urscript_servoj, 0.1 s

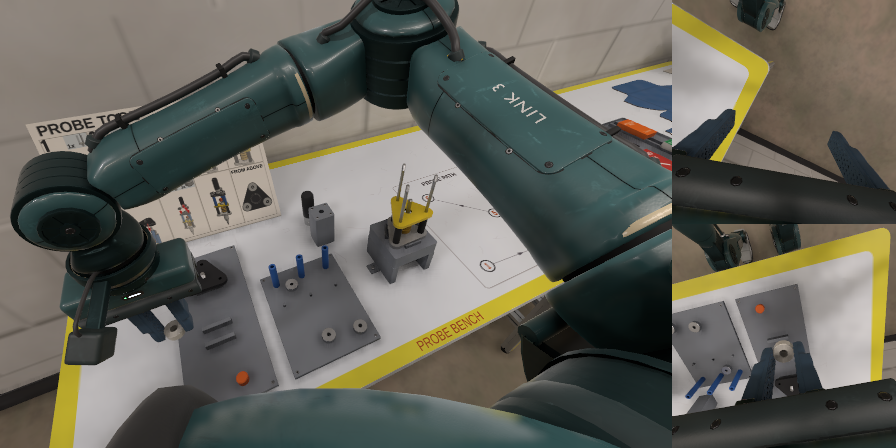R joints 103 2 -104 99 101 -75 94, 356 71 984, 0 0 -100, 1 100 0, 23. L joints 90 96 -96 136 -94 86 -123, 278 360 967, 0 -1 -100, -29 96 -1, 110. Torso joints 424. Base. Head -26 46. Camera 102 -35 1354, 63 -30 -72, -43 -90 0
servoj([1.8005, 0.0343, -1.8133, 1.7195, 1.7655, -1.3095, 1.6421]) # right
rq_move(202) # right
servoj([1.5755, 1.6789, -1.6748, 2.3773, -1.6391, 1.4987, -2.1466]) # left
rq_move(0) # left
set_torso([0.424])
set_base([0.000, 0.000, 0.0000])
set_head([-0.4498, 0.7977])

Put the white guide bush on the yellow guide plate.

servoj([1.8766, 0.0534, -1.7494, 1.7111, 1.8539, -1.3769, 1.6121]) # right
rq_move(255) # right
servoj([1.5786, 1.6794, -1.6708, 2.3784, -1.6345, 1.5041, -2.1463]) # left
set_torso([0.423])
set_base([0.000, 0.000, 0.0002])
